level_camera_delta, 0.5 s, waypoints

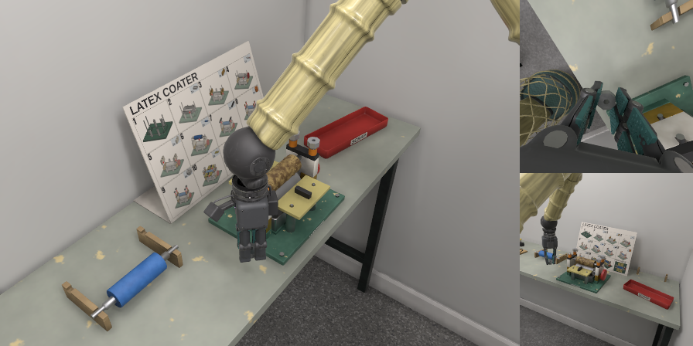R -18 692 616, 0 100 0, -15 0 99, 24. Base. Camera 792, 0 63 77, 100 0 0

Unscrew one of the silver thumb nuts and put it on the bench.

R500571498500591500476 B500500500
